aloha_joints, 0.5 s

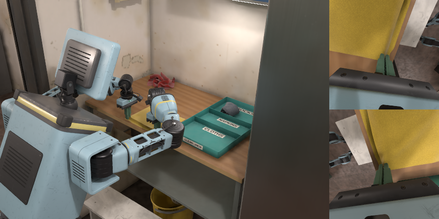R joints 117 15 -81 76 -95 97 -30, 579 -62 13, 0 0 -100, 100 0 0, 2. L joints 116 29 -80 83 -94 97 -37, 583 162 13, 0 0 -100, -100 0 0, 2. Torso joints 368. Base. Camera -555 -1113 969, 66 58 -47, 66 -75 0
[2.022, 0.509, -1.392, 1.445, -1.649, 1.701, -0.649, 0.02, 2.034, 0.266, -1.406, 1.320, -1.666, 1.701, -0.526, 0.02, 0.368, 0.000, 0.000, 0.000]

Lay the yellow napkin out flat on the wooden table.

[2.021, 0.523, -1.393, 1.487, -1.655, 1.699, -0.622, 0.00, 2.033, 0.282, -1.407, 1.366, -1.674, 1.696, -0.498, 0.00, 0.367, 0.000, 0.000, 0.000]
